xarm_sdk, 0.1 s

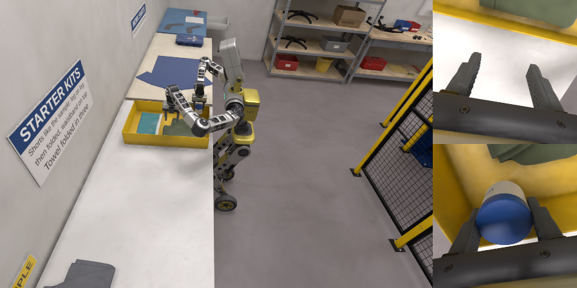R 283 -150 909, -1 -1 -100, 100 0 -1, 57. L 443 206 1063, 5 0 -100, -100 0 -5, 60. Base. Camera 267 1407 2010, -8 -72 -68, -99 0 11
right.set_servo_cartesian([282.6, -149.6, 909.1, -179.7, 0.3, 90.1])
right.set_gripper_position(439)
left.set_servo_cartesian([443.2, 206.0, 1062.9, -177.2, -0.1, -89.9])
left.set_gripper_position(464)
base.move(0.0, 0.0, 0.0)

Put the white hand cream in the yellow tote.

right.set_servo_cartesian([279.9, -151.1, 883.1, -180.4, 0.5, 90.1])
right.set_gripper_position(394)
left.set_servo_cartesian([443.2, 206.1, 1062.8, -177.2, -0.1, -89.9])
base.move(0.1, 0.0, 0.0)
